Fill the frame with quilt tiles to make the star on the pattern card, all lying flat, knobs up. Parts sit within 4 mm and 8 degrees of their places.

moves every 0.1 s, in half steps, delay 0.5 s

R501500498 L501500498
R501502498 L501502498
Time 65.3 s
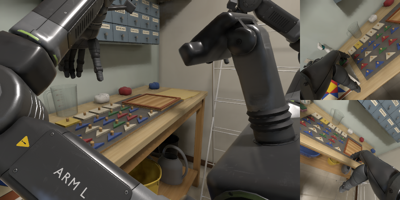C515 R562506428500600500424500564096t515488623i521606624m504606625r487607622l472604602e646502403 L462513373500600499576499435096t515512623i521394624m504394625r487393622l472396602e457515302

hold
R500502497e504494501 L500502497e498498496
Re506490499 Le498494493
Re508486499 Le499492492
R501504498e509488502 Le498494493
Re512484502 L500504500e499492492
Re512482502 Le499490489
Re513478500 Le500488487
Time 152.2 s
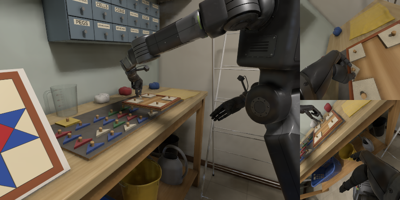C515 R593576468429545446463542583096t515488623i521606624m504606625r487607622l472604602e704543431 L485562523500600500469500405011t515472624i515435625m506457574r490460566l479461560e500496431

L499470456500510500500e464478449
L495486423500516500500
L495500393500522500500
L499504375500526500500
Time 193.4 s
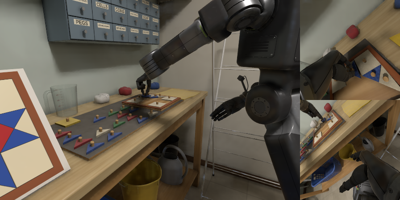C515 R593576468429545446463542583096t515488623i521606624m504606625r487607622l472604602e704543431 L496561524500600499583499445001t515466625i516442626m507456569r490459561l479460555e508510431

L495504504t501496499i500503499
L499504503t500499500i500501500
Lt500501500i500499500
L500502500t500501500i500499500
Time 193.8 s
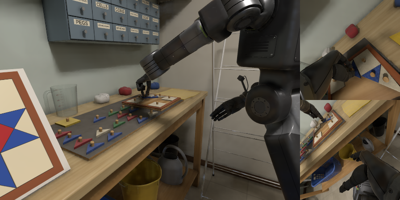C515 R593576468429545446463542583096t515488623i521606624m504606625r487607622l472604602e704543431 L495563525500600499583499445001t515466625i516442626m507456569r490459561l479460555e509510432

Lt500502500i500498500
Lt500503500i500497500
Lt500505500i499493500m500500501r500500501l500500501
Lm500500502r500500502l500500502
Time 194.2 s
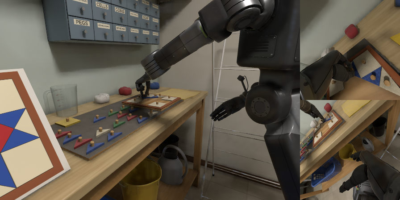C515 R593576468429545446463542583096t515488623i521606624m504606625r487607622l472604602e704543431 L494563526500600499583499445002t515466625i516442626m507456569r490459561l479460555e510510433

Lt500502500i499497500l500501503
Lm500500502r500500502
Lm500500502r500500502l501501502
Lm500500502r500500502
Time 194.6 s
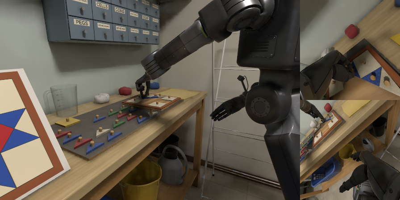C515 R593576468429544446463542583096t515488623i521606624m504606625r487607622l472604602e704543431 L494563526500600499583499445006t515469625i516439626m507456569r490459561l479460555e510510433

Li500500499m499500502
Lm499500502r500500501
hold
L500500500m500500501
L500498500e495492498
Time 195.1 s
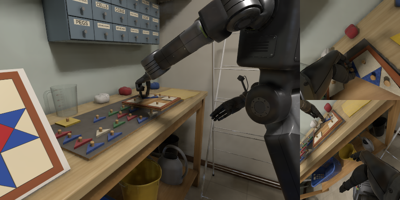C515 R593576468429545446463542583096t515488623i521606624m504606625r487607622l472604602e704543431 L494563526500600499583499445011t515472625i515435626m507456573r490459565l479461559e510510433

L500496500
L500496500
L499498498
hold
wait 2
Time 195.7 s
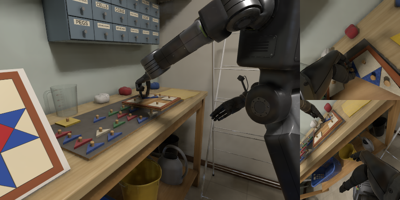C515 R593576468429545446463542583096t515488623i521606624m504606625r487607622l472604602e704543431 L494563526500600499583499445011t515472625i515435625m506456574r490459566l479461559e509509433

L502492499
L502482499
L498468494
L496462484
L492472454
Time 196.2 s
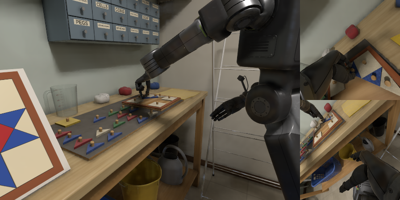C515 R593576468429545446463542583096t515488623i521606624m504606625r487607622l472604602e704543431 L494562525500600499583499445011t515472625i515435625m506456574r490459566l479461559e509509433

L484488421
L477498385
L476500364e440494371
L473502352e442478359
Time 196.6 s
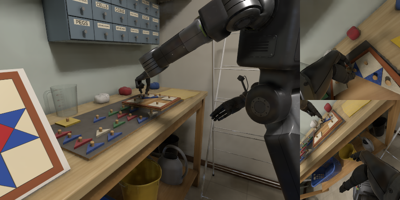C515 R593576468429544446463542583096t515488623i521606624m504606625r487607622l472604602e704543431 L494556524500600499583499445011t515472625i515435625m506456574r490459566l479461559e507508431

L471502353500498500500e452464358
L471502353
L475504356
L475502358
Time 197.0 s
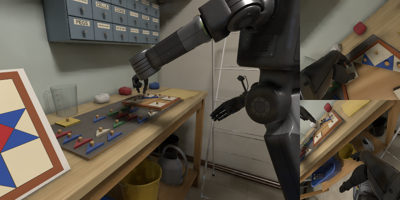C515 R593576468429544446463542583096t515488623i521606624m504606625r487607622l472604602e704543431 L490554503500600499583500445011t515472625i515435625m506456574r490459566l479461559e496508411

L475502358
L475500356499498498500
L476500353
L475502358
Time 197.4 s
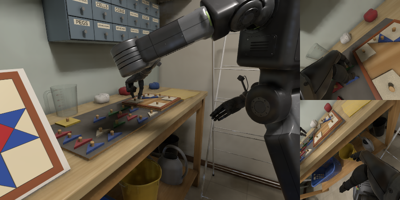C515 R593576468429545446463542583096t515488623i521606624m504606625r487607622l472604602e704542431 L484554473499600500584501446011t515472625i515435625m506456574r490459566l479461559e488499382

L473504358e532358448
L473502358497498499500
L471500357
L473500369
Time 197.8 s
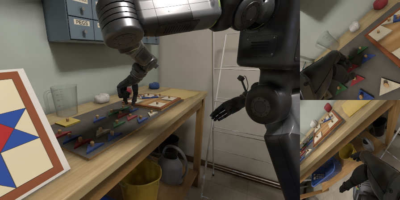C515 R593576467429545446463542583096t515488623i521606624m504606625r487607622l472604602e704543431 L479554443500600500584500446011t515472625i515435625m506456574r490459566l479461559e488473359

L477502391
L486514428
L492526462
L498528488
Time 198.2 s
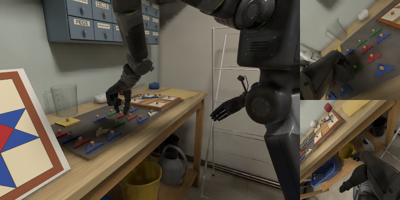C515 R593576467429545446463542583096t515488623i521606624m504606625r487607622l472604602e704543431 L474555414500600499585500447011t515472625i515435625m506456574r490459566l479461559e495447350

L499520498
L499510503
hold
hold
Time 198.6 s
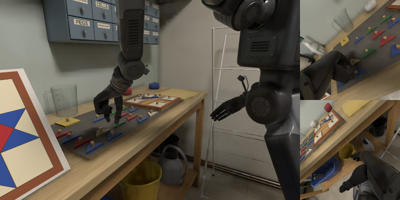C515 R593576467429545446463542583096t515488623i521606624m504606625r487607622l472604602e704543431 L470557397500600499585500447011t515472625i515435625m506456574r490459566l479461559e501443344

hold
hold
hold
L501502504
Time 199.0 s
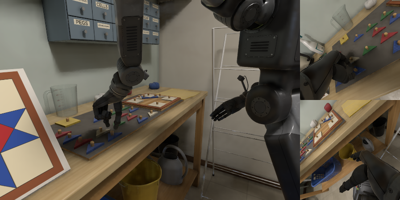C515 R593576467429545446463542583096t515488623i521606624m504606625r487607622l472604602e704543431 L470559397500600499585499447011t515472625i515435625m506456574r490459566l479461559e500445344

hold
L501500504
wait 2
L501502502
L501508502
L500518504
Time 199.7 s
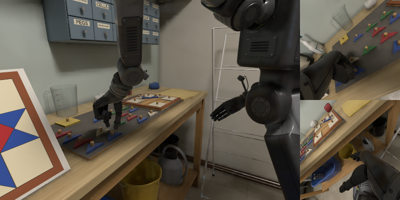C515 R593576467429545446463542583096t515488623i521606624m504606625r487607622l472604602e704543431 L470559397500600499585499447011t515472625i515435625m506456574r490459566l479461559e500445344

L500524504
L501526504
L501524502
L498516501
L499508503
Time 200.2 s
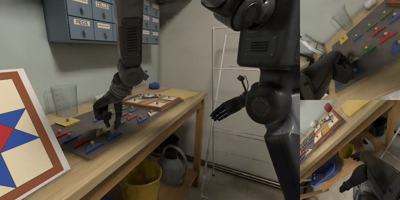C515 R593576467429545446463542583096t515488623i521606624m504606625r487607622l472604602e704543431 L470561398500600499585499447011t515472625i515435625m506456574r490459566l479461559e499446344

hold
hold
Lt500496499i500501500
Lt500493500i500504501
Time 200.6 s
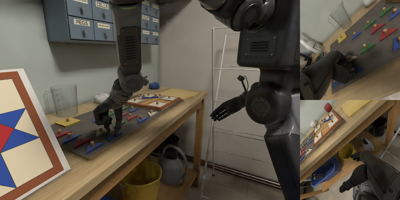C515 R593576467429545446463542583096t515488623i521606624m504606625r487607622l472604602e704543431 L470565398500600499585499447011t515472625i515435625m506456574r490459566l479461559e497450345

Lt500494500
Lt500496500i500505500
Lt500495500i501507500
Lt500495500i501507500
Lt501497499i501504499
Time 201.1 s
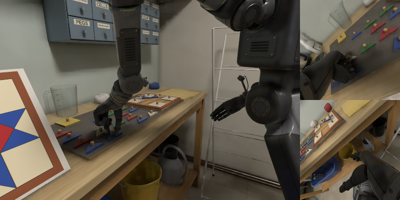C515 R593576467429545446463542583096t515488623i521606624m504606625r487607622l472604602e704543431 L470565398500600499585499447007t515469624i515436626m506456574r490459566l479461559e497450345

Lt501496498i501505497m500500497r500500498l500500498
L501502502r500500497
Lt500493498i500506498m500500497l500500497
Lm500500497r500500497l500499498
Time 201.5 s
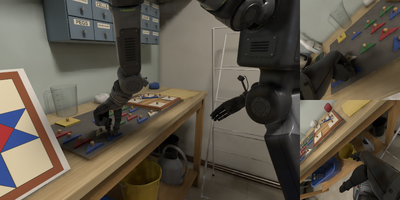C515 R593576467429545446463542583096t515488623i521606624m504606625r487607622l472604602e704543431 L470565398500600499585499447001t515465625i516441627m506456574r490459566l479461559e497450345

hold
hold
L501486502
L501468504
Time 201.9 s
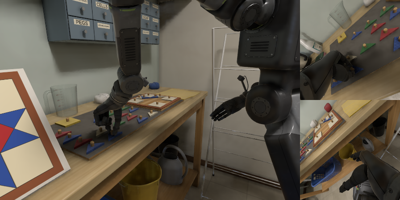C515 R593576467429545446463542583096t515488623i521606624m504606625r487607622l472604602e704543431 L470566398500600499585499447001t515465624i516442625m506456572r490460563l479461557e497450345

L503448508
L509442518
L518458544
L529480573
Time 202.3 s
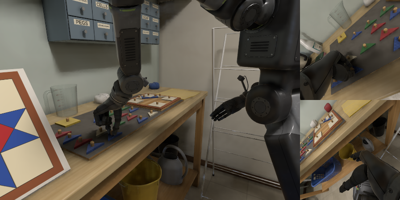C515 R593576467429545446463542583096t515488623i521606624m504606625r487607622l472604602e704543431 L470565398500600499585499447000t515464624i516442626m506456569r490460561l478460556e497450345

L542496602
L550500618
L555500627
L555500627
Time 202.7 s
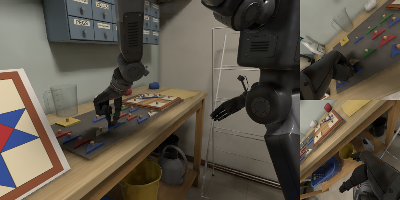C515 R593576467429545446463542583096t515488623i521606624m504606625r487607622l472604602e704543431 L471554402500600499585500447000t515464624i516442626m506456569r490460561l478460556e500442345

L554498629
L552498630
L554500629
L555504627
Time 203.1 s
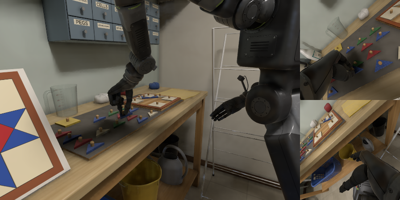C515 R593576467429545446463542583096t515488623i521606624m504606625r487607622l472604602e704543431 L481554424500600499585499447000t515464624i516442626m506456569r490460561l478460556e492454352

L557504626
L558502628e523602632
L553502627
L551502628
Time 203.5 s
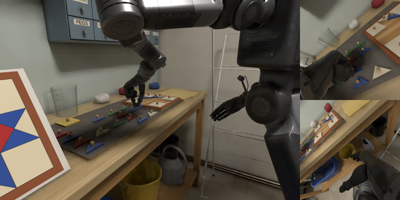C515 R593576467429545446463542583096t515488623i521606624m504606625r487607622l472604602e704543431 L491553450501600499585499447000t515464624i516442626m506456569r490460561l478460556e487484365

L552502624
L553502621t502494499m500500499r500499499l501500499
L553502626
L550502624e561504618
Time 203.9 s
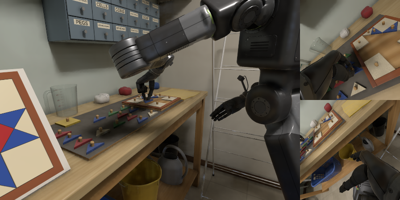C515 R593576467429545446463542583096t515488623i521606624m504606625r487607622l472604602e704543431 L502553476501600499585499447000t515464624i516442626m506456569r490460561l478460556e491506391

L547504615e560494606
L539508594e556492584
L525520561e542500551
L512530532e525506523
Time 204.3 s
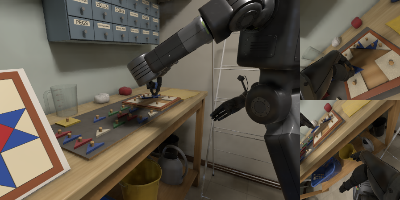C515 R593576468429545446463542583096t515488623i521606624m504606625r487607622l472604602e704543431 L513553502500600498585499447000t516464625i516442626m506456569r490459560l479460555e502514417

L503532509e510510505
L500524500
hold
L499506498
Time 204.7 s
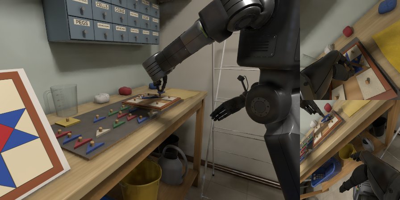C515 R593576468429544446463542583096t515488623i521606624m504606625r487607622l472604602e704542431 L521555521500600498585499447000t516464625i516442626m506456569r490459560l479460555e513513435

hold
hold
L500500500t500494498i501506499
hold
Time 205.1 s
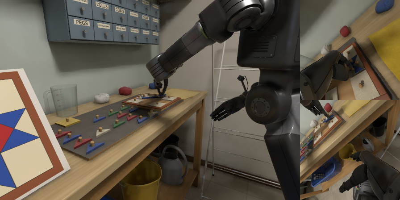C515 R593576468429544446463542583096t515488623i521606624m504606625r487607622l472604602e704543431 L521559523500600499585499447000t516464625i516442626m506456569r490459560l479460555e515514435

hold
L499500498
hold
hold
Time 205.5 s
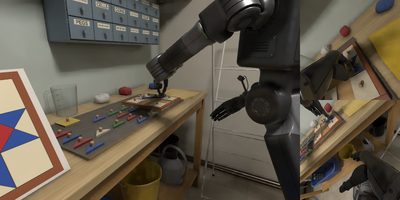C515 R593576468429544446463542583096t515488623i521606624m504606625r487607622l472604602e704543431 L521560523500600499585499447000t516464625i516442626m506456569r490459560l479460555e515514435

hold
L499504498500498500500
L497508499
L498512501500498500500
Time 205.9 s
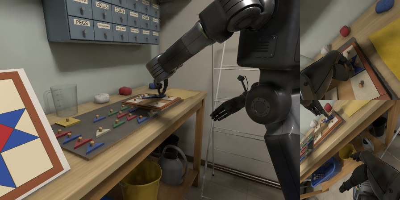C515 R593576468429544446463542583096t515488623i521606624m504606625r487607622l472604602e704543431 L521559523500600499585499447000t516464625i516442626m506456569r490459560l479460555e515514435

L500514500
L502514499
L502512499
L503508503
L507504506
L506502504
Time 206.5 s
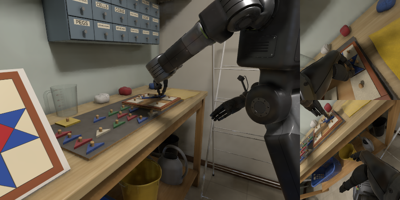C515 R593576468429545446463542583096t515488623i521606624m504606625r487607622l472604602e704543431 L521561523500600499586499448000t516464625i516442626m506456569r490459560l479460555e515515435

L503502503t500496499i501505498
L503504501t500499500i500502500
Lt500501500i500499500
Lt500501500i500499500
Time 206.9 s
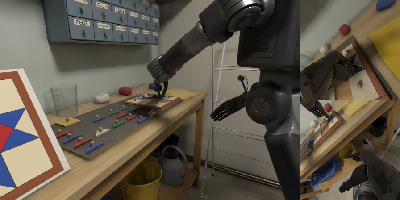C515 R593576468429545446463542583096t515488623i521606624m504606625r487607622l472604602e704543431 L521563523500600499586499448000t515464625i516442626m506456569r490459560l479460555e516515435

Lt501502500i500498500
L500502500t501503500i500498500
Lt500505500i499494499m500500501r500500501l500500501
Lt499505500m500500502r500500502l500500502
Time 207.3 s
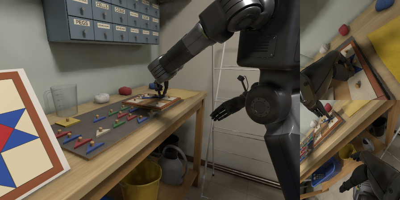C515 R593576468429544446463542583096t515488623i521606624m504606625r487607622l472604602e704543431 L522563524500600499586499448001t515465625i516441627m506456569r490459560l479460555e517515436

Li499496499m500500502r500502503l500500503
Li500499500m500500502r500501503l500500502
Lm500500502l500500502
Lm500500502r500500502
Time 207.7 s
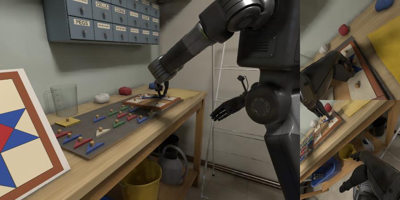C515 R593576468429544446463542583096t515488623i521606624m504606625r487607622l472604602e704543431 L522563524500600499586499448005t516467625i516439627m506456569r490459560l479460555e517515436

Li500501500m500500502r500500502
L500500500m500500502l500501501
L500498500
L500496500
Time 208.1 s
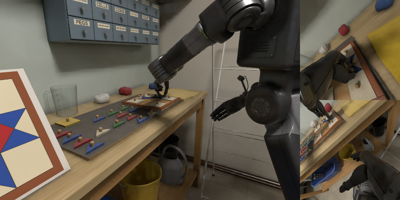C515 R593576468429544446463542583096t515488623i521606624m504606625r487607622l472604602e704543431 L522563524500600499586499448011t515471625i515434626m506456572r490460564l478460558e517515436

L500496500
Ll501500500
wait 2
L500492500
L499482498
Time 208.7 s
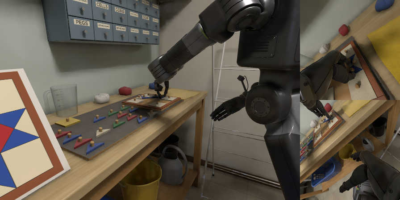C515 R593576468429544446463542583096t515488623i521606624m504606625r487607622l472604602e704543431 L522562524500600499586499448011t515472625i515435626m506456574r490460566l478461560e517515436

L499468492
L496462482500502500500
L486470452500506500500
L480486416500510500500e443500425
L472500383500512500500e428502392
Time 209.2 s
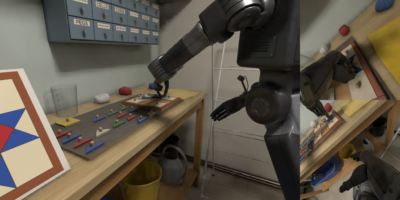C515 R593576468429544446463542583096t515488623i521606624m504606625r487607622l472604602e704543431 L522561524500600499586499448011t515472625i515435626m506456574r490460566l479461560e516515436

L466502368500514500500e425494372
L463502360499516498500e430482362
L464498362499518498500
L463502360497518499500
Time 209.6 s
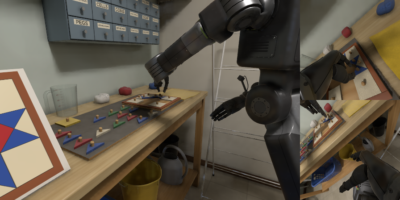C515 R593576468429544446463542583096t515488623i521606624m504606625r487607622l472604602e704543431 L521554517500600499584500446011t515472625i515435626m506456574r490460566l479461559e509514428

L465504359498518501500
L468504371500516500500
L473504393499512498500
L482514428497508499500
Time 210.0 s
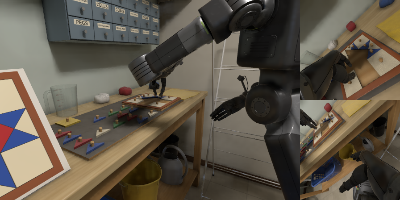C515 R593576468429544446463542583096t515488623i521606624m504606625r487607622l472604602e704543431 L514554490500600500578500438011t515472625i515435626m506456574r490460566l479461559e495511401

L493526462
L497528486
L499522496500500500500
hold
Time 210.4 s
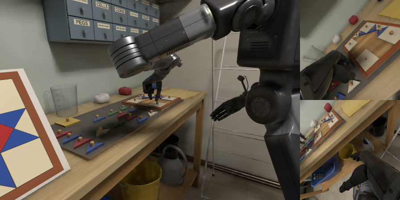C515 R593576467429545446463542583096t515488623i521606624m504606625r487607622l472604602e704543431 L507554463499600500570501429011t515472625i515435626m506456574r490460566l479461559e488494372

hold
hold
L501512502
L499524503
